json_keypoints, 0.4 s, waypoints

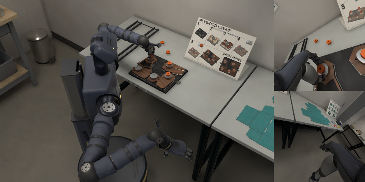R 381 -419 155, 0 0 -100, 100 0 0, 96, tips 15 -12 123, 21 106 124, 4 106 125, -13 107 122, -28 104 102. L 358 458 64, 1 -1 -100, -41 -91 1, 37, tips 15 -21 125, 23 -73 126, 6 -73 125, -10 -40 66, -21 -39 59. Base. Camera 182 -1124 1351, 3 69 -72, 100 -8 -4
{"right": {"points": [381.2, -419.0, 275.4, 323.2, -419.1, 155.4, 439.2, -419.1, 155.4], "thumb": [14.9, -12.1, 123.1], "index": [21.1, 105.7, 124.2], "middle": [4.0, 106.3, 125.3], "ring": [-12.5, 106.7, 121.6], "little": [-28.2, 104.4, 102.2]}, "left": {"points": [357.2, 459.3, 184.4, 346.7, 431.7, 64.6, 370.3, 484.0, 64.2], "thumb": [15.3, -20.7, 124.7], "index": [23.3, -73.4, 125.5], "middle": [6.4, -72.8, 125.0], "ring": [-9.8, -40.2, 65.7], "little": [-21.5, -39.3, 59.4]}, "base": [0.0, 0.0, 0.000]}

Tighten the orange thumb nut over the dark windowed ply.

{"right": {"points": [381.0, -419.4, 274.7, 323.0, -419.5, 154.7, 439.0, -419.4, 154.7], "thumb": [14.9, -12.0, 123.1], "index": [21.1, 105.6, 124.2], "ring": [-12.6, 106.7, 121.6]}, "left": {"points": [358.5, 459.0, 184.1, 370.3, 432.2, 64.3, 346.5, 484.4, 64.0], "thumb": [15.1, -20.8, 124.7], "index": [24.3, -73.4, 125.5], "ring": [-9.8, -40.3, 65.9], "little": [-21.3, -39.5, 59.2]}, "base": [0.1, 0.0, -0.001]}
